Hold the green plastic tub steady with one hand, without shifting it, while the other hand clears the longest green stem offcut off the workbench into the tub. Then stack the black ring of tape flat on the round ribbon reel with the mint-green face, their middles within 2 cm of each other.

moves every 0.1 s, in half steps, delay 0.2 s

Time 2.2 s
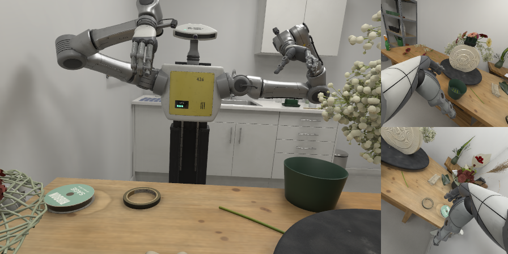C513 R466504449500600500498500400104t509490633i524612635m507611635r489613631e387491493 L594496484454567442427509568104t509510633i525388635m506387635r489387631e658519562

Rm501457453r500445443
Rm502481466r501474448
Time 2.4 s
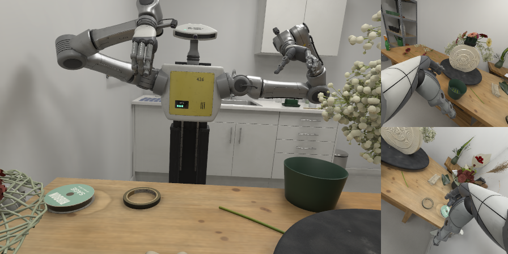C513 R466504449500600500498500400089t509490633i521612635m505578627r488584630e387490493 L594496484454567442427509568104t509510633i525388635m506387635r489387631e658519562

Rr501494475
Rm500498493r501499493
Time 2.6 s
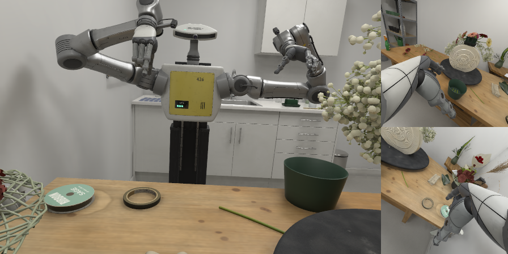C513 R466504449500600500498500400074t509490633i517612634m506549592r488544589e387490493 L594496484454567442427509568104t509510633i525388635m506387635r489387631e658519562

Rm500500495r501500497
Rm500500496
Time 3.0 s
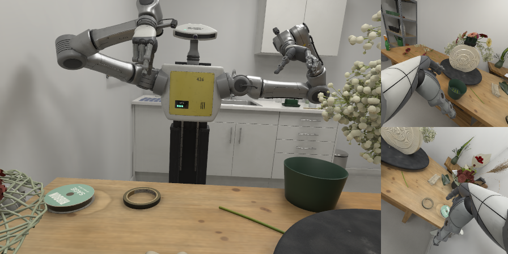C513 R466504449500600500498500400073t509490633i517612634m506547581r489543573e387490493 L594496484454567442427509568104t509510633i525388635m506387635r489387631e658519562

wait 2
R513512491498504498500t500503501i499497501e508496494 L496506492498504494500t500499500i500501500m500501500r500501500
R529526474498508496500t501506501i499490502e521488489 L495516478499508486500t501496501i500504501m500504500r500504500
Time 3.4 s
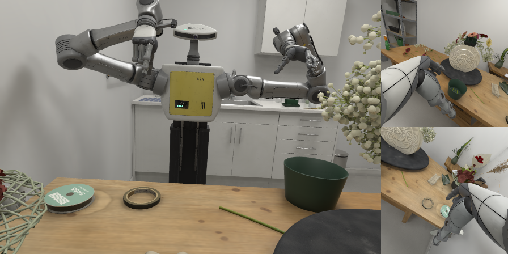C513 R466504449500600500498500400073t509490633i517612634m507547581r489543572e387490493 L594496484454567442427509568104t509510633i525388635m506387635r489387631e658519562

R546540456498510496500t501509501i499487502e533478484 L496526464497512478500t501493501i500507501m500508500r500508500
R557548445498514494500t502510500i500487500e546496470 L496532454497516474500t501491500i500509500m500510500r500510500
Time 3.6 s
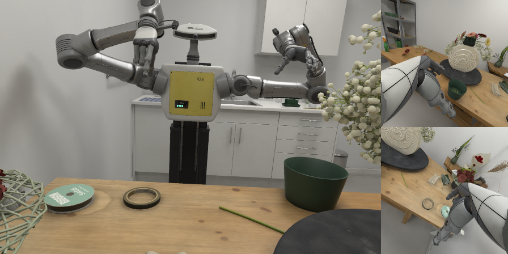C513 R468506447501600500496500400072t509491633i516611634m507547581r489543572e388490493 L594497483455568442429512569104t509509633i525389635m506388635r489387631e658519562

R563552441496514494500t501509500i500490498 L495534452495518472500t502490500i500511500m500511500r500511500
R563554441496514494500t501509499i500491495 L495536452496518470500t502490500i500510500m500511500r500511500
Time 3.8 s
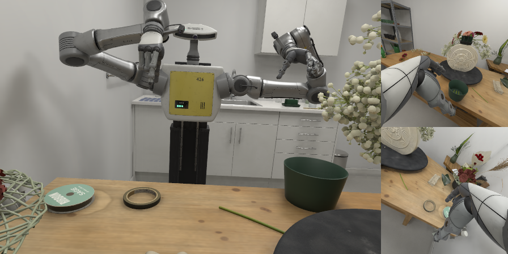C513 R474511442502600500492500400060t510497634i516601636m507547581r489543572e391488491 L593500478459572444434518573095t510505634i525393636m506393635r489393631e658519562

R561554441496516492500t502509495i500491492 L493534452496518470500t502490500i500510500m500511500r500511500
R561552443496516492500t502510492i500490490 L493534452495518472500t502490500i500510500m500511500r500511500
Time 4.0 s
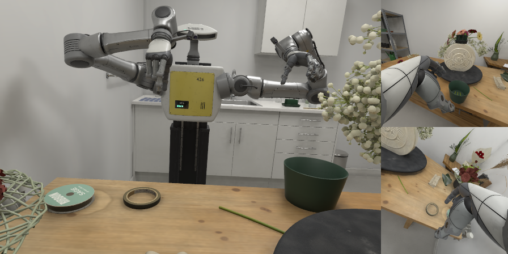C513 R481517435503600499486500401051t511503634i516594634m507547581r489543572e398489487 L593504472463576446441526577082t511498634i525400636m506400635r489400631e658519561

R563554443494516494500t503510490i501490493 L493534452495518472500t502489500i500510500m500511500r500511500
R563554441494516494500t502510492i501490496 L493534452495518472500t502490500i500510500m500511500r500511500
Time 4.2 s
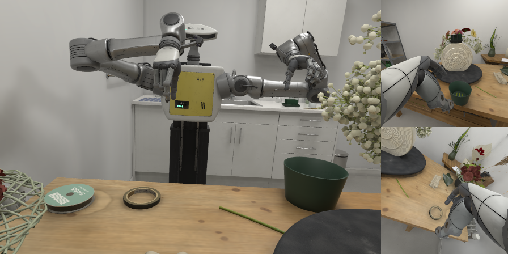C513 R490524427507600498479500402039t513511630i516586627m507547581r489543572e408495480 L593510466469580448452534581066t512491634i525408636m506409635r489408631e658517561

R563554441494514492500t502510495i501490499 L495534452494516472500t502490500i500510500m500506500r500505500
R563554441496514492500t502508498i501494499e577534476 L493534452494516472500t501493500i500505500m500505500r500505500
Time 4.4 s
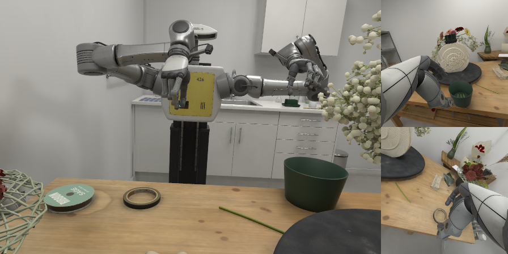C513 R497529420508600497473499404030t514518624i517580624m507547581r489543572e416498477 L593514460474582449462539584053t513484634i525414636m506415635r489415631e658515560

R563554441496516494500i501495500e581532480 L491534451495518472500t500498500i500504500m500504500r500504500
R561552441494516494500t501504500i501495500e583532484 L492534454495518472500t500498500
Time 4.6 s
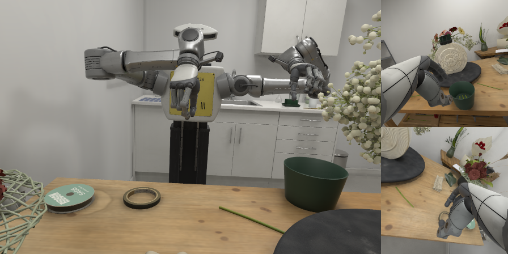C513 R502534415510599496470499405023t515522622i517575624m507547580r489543572e420500475 L593517456479583449469543584045t514480634i525419636m506418635r489418631e658513559

R563554441494516492500t500504500e587534489 L494538454495518472500t500495499i500506499
R561554443494516492500 L492540454495518472500t500500501i500501500
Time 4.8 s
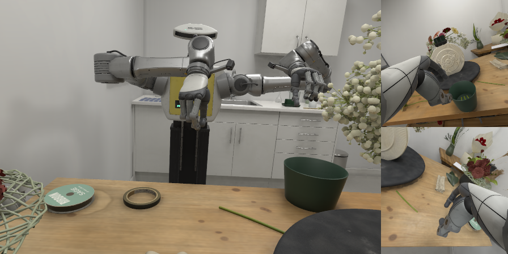C513 R509540408512599495464499407019t515525622i518573623m507547580r489543572e429503473 L592521450484585450479547586042t514478634i525420636m506421635r489420631e657508558

R559556447494516494500t501504500 L492542454495518472500t500499500
R555560451494516494500t500501500 L492548456495518472500t500501500i500498500
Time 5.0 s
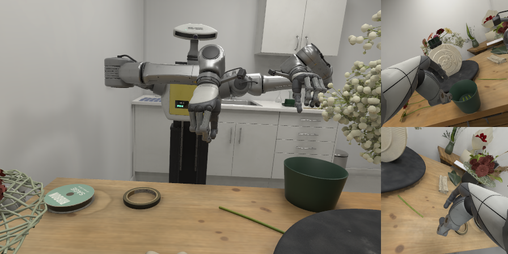C513 R518547400514599493457500409014t516528622i518570624m507547580r489543572e443508472 L592527444491586450493550586036t514475634i525424635m506422635r489421631e656506552

R546564458494516492500t500504499i500495498m500500499r500500499 L492554458495518472500
R536568466494516492500t500501500i499500500m500500499r500500499 L492558464495518472500
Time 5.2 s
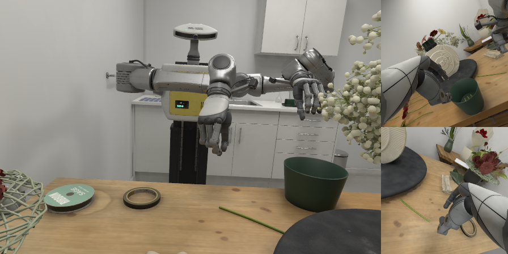C513 R524554394516598491452500412012t516530622i518570624m507547580r489543572e453512472 L592532439497586449504551586038t514476634i525422636m506422635r489421631e656511547

R525564475494514494500i500499500 L494558472495516476500
R517556485496512496500t500501501i500502501m500500501r500500501 L493552478495512480500
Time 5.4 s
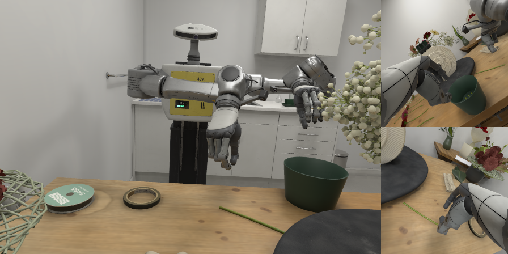C513 R527559391517598490448500414011t516530622i518568623m507547580r489544571e457514472 L592537435501586448512551585038t514476634i525422635m506422635r489421631e656513545

R510542493496510496500r500500501 L495540486497508486500
R506530494496506496500 L497526490499506490500
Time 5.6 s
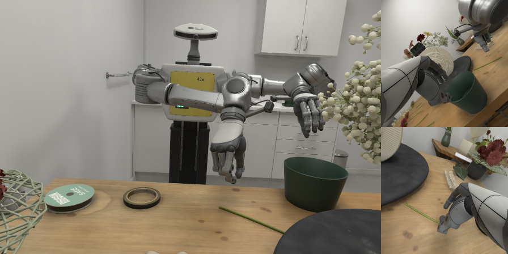C513 R530566388518598488444500417011t516531622i518569623m507547579r489543571e464519474 L591543432506585447521551583038t514476634i525422635m506422635r489421631e655517543

R502516498 L496512496
Re514498503
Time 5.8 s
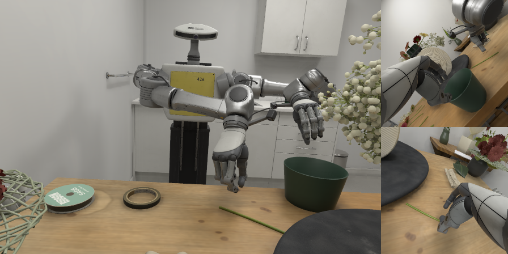C513 R532571387519597486442500419010t517532622i518569624m507547580r489543572e468523475 L591548430509584446527550582038t514476634i525422635m506422635r489421631e654521541

L498498504e498514498
Le498514498
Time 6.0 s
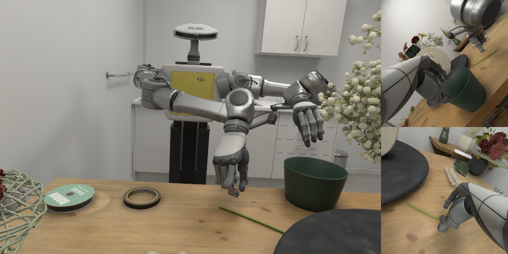C513 R532572387520597486441500419010t517532623i518569624m507547580r489543572e469523475 L591548429509584446528550582038t514476634i525422635m506422635r489421631e654522540

hold
hold
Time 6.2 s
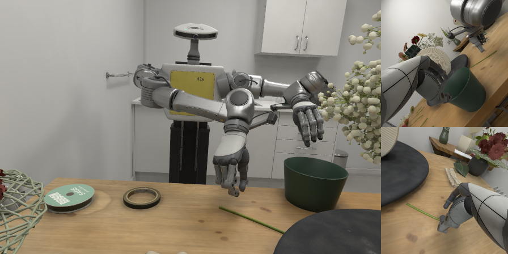C513 R532572387520597486441500419010t517532623i518569624m507547580r489543572e469522475 L591548430509584446528550582038t514476634i525422635m506422635r489421631e654522540

hold
R496496506
R494496508 L496494504
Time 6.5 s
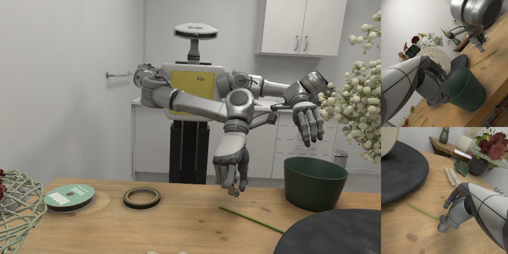C513 R532572387520597486441500419010t517532623i518569624m507547580r489543572e469522475 L591549430509584446527550582038t514476634i525422635m506422635r489421631e654523540

hold
hold
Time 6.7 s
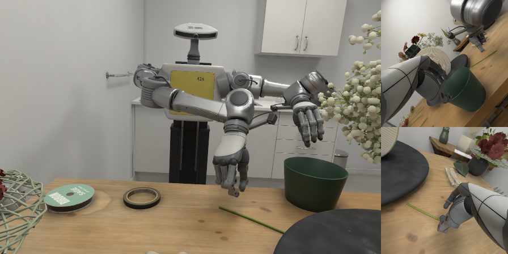C513 R532572387520597486441500419010t517532623i518569624m507547580r489543572e468522475 L591548430509584446527550582038t514476634i525422635m506422635r489421631e654523540

hold
R500504504500502500500 L498512500i500501500m500501500r500501500
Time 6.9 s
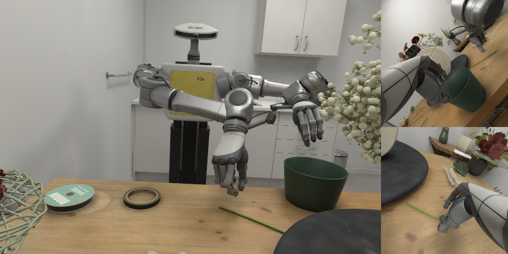C513 R531572387520597486441500419010t517532623i518569624m507547580r489543572e468522475 L591548430509584446527550582038t514476634i525422635m506422635r489421631e654523540

R498512504 L498528498t500499500r500502500
R498522502500502500500 L500546496t501491499i500505499m500503499
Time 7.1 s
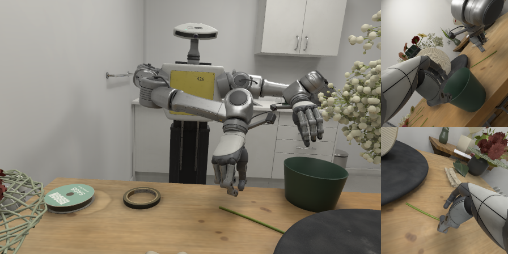C513 R531572387520597486441500419010t517532623i518569624m507547580r489543572e468522475 L591548430509584446527550582038t514476634i525422635m506422635r489421631e654523540

R498526502500502500500 L500554494500500498500t500498500i500501500m500501500
R498526502500502500500 L498554496t500494499i500504499m500502499
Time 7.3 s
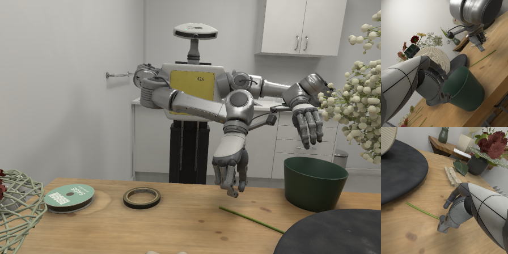C513 R532574387520597486441500420010t517532623i518569624m507547580r489543572e469524475 L591552429509584446527550582037t514476634i525423635m506423635r489423631e654526540

R496522502 L498544496t499503501i500499501m500500501
R496516504 L498534498
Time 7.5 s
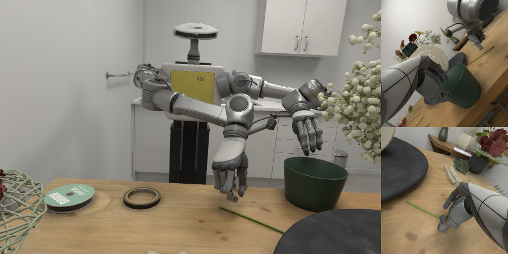C513 R532576387519597486440500420010t517532623i518569624m507547580r489543572e469525476 L591557428509584446528550582031t515471633i525425635m506424635r489423631e653529540

R498510504500502500500 L500524500
L498510502
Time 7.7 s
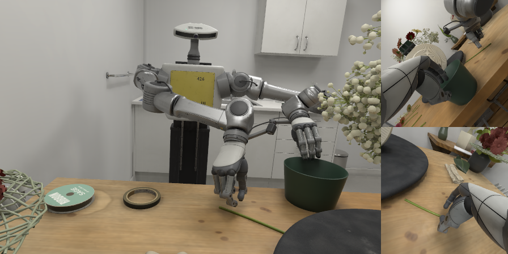C513 R532579387519597486440500420010t517532623i518569624m507547580r489543572e470526476 L591562428509584446528550582030t515471633i525426635m506425635r489423631e653532540

hold
hold
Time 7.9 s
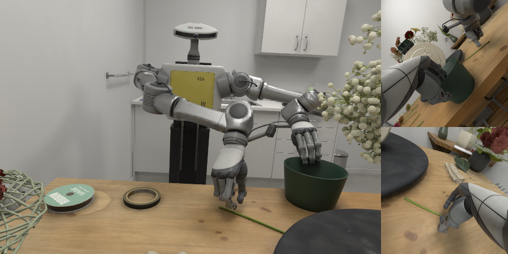C513 R532580387519597486439500421010t517532623i518569624m507547580r489543572e471527476 L591566427510584446528550582034t515474634i525424636m506424636r489423631e653534540

hold
L498498502
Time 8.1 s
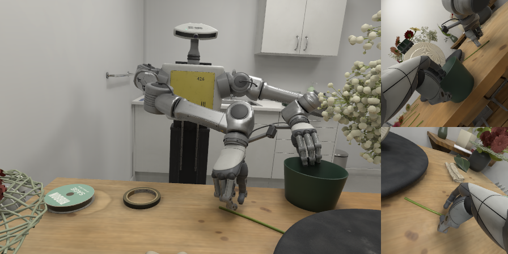C513 R532581387519597486439500421010t517532623i518569624m507547580r489543572e471527476 L591566427510584446528550582034t514474634i525424636m506424636r489423631e652534540

Lt500498500i500503500m500503500r500502500
R498502504 Lt501494500i500506500m500506500r500505500
R498506504 Li500506500r500505500
R498508504 Lt501495500i500506500m500506500r500505500
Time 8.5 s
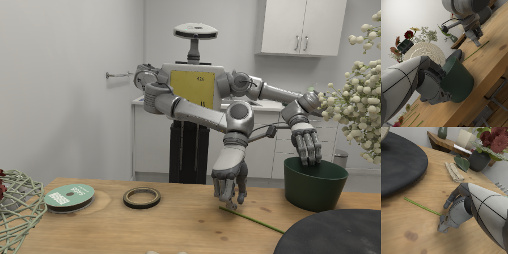C513 R532581387519597486439500421010t517532623i518569624m507547580r489543572e471527476 L591566427510584446528550582033t515474634i525425636m506425636r489424631e652534540

R498508504 Lt501496500i500506500m500506500r500505500
R498508504 Lt501496500i500506500m500506500r500505500
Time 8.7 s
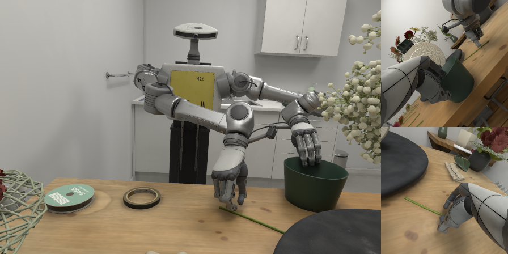C513 R532581387519597486439500421010t517532623i518569624m507547580r489543572e471528477 L591566427510584446528550582025t515470634i525429636m506429636r489427631e652534540

R498508504 Lt501496500i500507500m500506500r500505500
R498508504 Lt501496500i500507499m500506499r500505500
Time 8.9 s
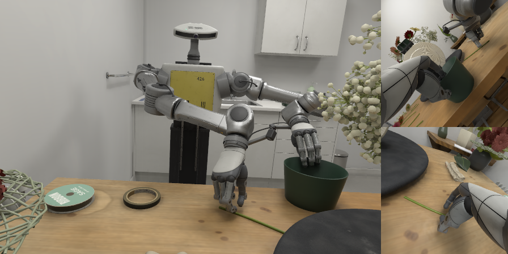C513 R532583387519597486439500421010t517532623i518569624m507547580r489543572e472528477 L591566427510584446528550582019t516468634i525432636m506432636r489430631e652534540

R496508504 Lt501496500i500507499m500506499r500505500
R496506504 Lt501496500i500506500m500506500r500505500
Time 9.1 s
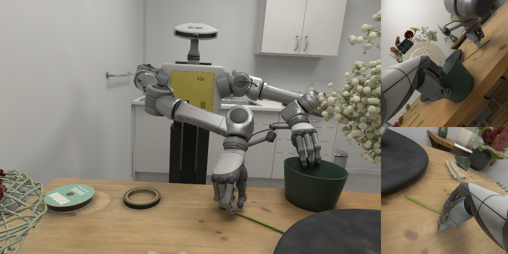C513 R532584387519597486439500421010t517532623i518569624m507547580r489543572e472529477 L591566427510584446528550582013t516465634i525436636m506436636r489433631e652534540

R498506504 Lt501496500i500505500m500505500r500505500
R498506504 Lt500499500i500501500m500499500r500501500
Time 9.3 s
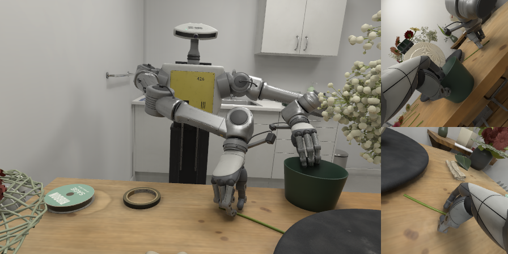C513 R532585387519597486439500421010t517532623i518569624m507547580r489543572e472530477 L591566427510584446528550582006t516463634i525441635m506440635r489436631e652534540

R498508504 Lt501494498i499502498m500499499r500501499
R498510504 Lt501494498r500502499
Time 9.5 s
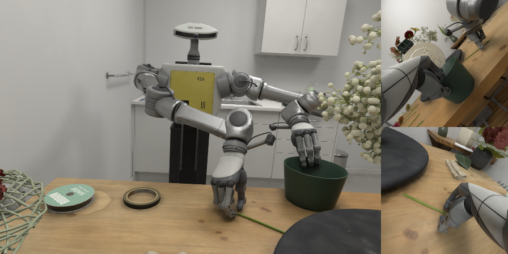C513 R532586387519597486439500421010t517532622i518569624m507547580r489543572e472530477 L591566427510584446528550582003t516462635i525443636m506444635r489439632e653534540

R498498502 Lt501493498i499504499m500502500r500502499
hold
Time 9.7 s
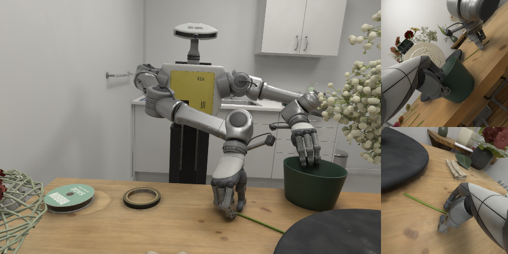C513 R532586387519597485439500421010t517532622i518569623m507547580r489543572e472530477 L591566427510584446528550582003t516462635i525443636m506442635r489438632e652534540

Ri499501500 Lt500495499
R496498506 Lt500494499r500501500
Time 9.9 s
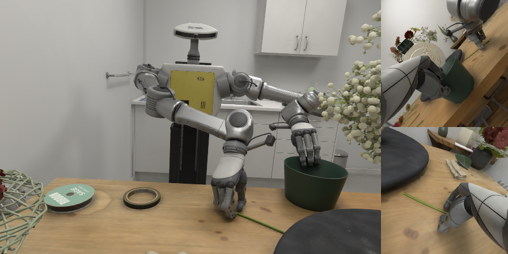C513 R532586387519597486439500421010t517532622i518569623m507547580r489543572e473530478 L591566427510584446528550582002t517461634i525442636m506443635r489438632e652534540

hold
hold
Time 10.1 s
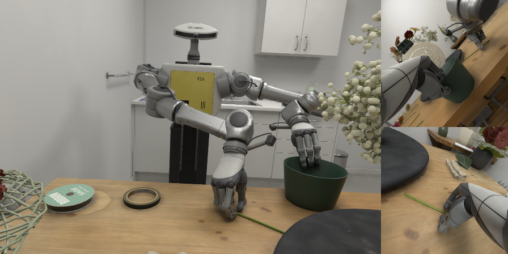C513 R532586387519597486439500421010t517532622i518569623m507547580r489543572e473530478 L591566427510584446528550582002t517461634i525443636m506444635r489438632e652534540

Rt500502500i500499501
Rt501505500i501496500
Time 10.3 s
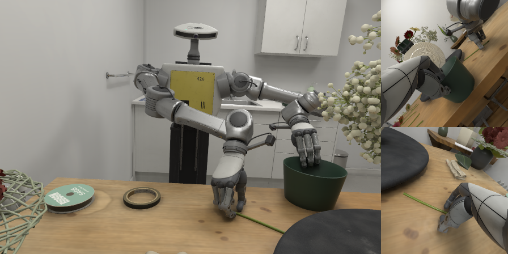C513 R532586387519597486439500421010t517532622i518570623m507547580r489543572e472530477 L591566427510584446528550582001t517461635i525443636m506444635r489438632e652534540

hold
Rt501505500i501495500
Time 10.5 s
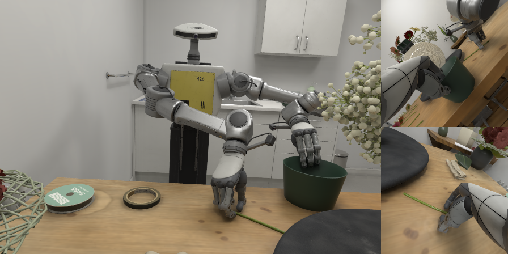C513 R532586387519597486439500421008t517534622i518569624m507547580r489543572e472530477 L591566427510584446528550582001t517461635i525443636m506444635r489438632e652534540

Rt501505500i500495500
Rt501505500
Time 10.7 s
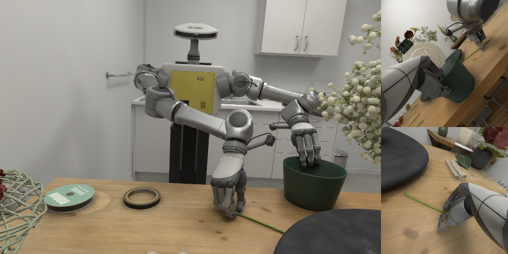C513 R532586387519597486439500421003t517537622i519566623m507547580r489543572e472530477 L591566427510584446528550582001t517461635i525443636m506444635r489438632e652534540

Rt501505500i500495500
Rt501505500i501495500
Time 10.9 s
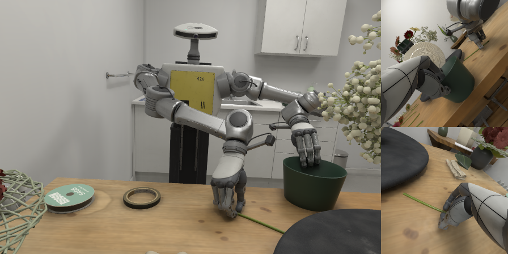C513 R532586387519597486439500421000t518540622i519563624m507547580r489543572e472530477 L591566427510584446528550582001t517461635i525443636m506444635r489438632e652534540

Rt501505500
Rt500501500i500499500
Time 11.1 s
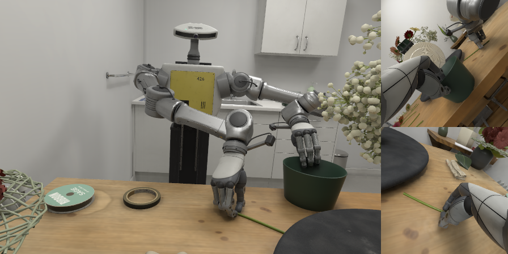C513 R532586387519597486439500421000t518542622i519562624m507547580r489543572e472530477 L591566427510584446528550582001t517461635i525443636m506444635r489438632e652534540

Rt500503498i500497498m500500499r500500499
Rt500504497i500496497m500500497r500500497
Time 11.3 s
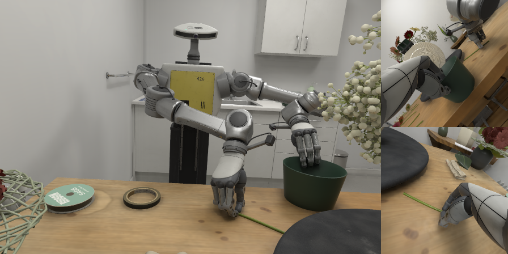C513 R532586387519597486439500421000t518544623i520561624m507547580r489543572e472530477 L591566427510584446528550582001t517461635i525443636m506444635r489438632e652534540

Rm500500496
Rt501505498i501495498r500500497
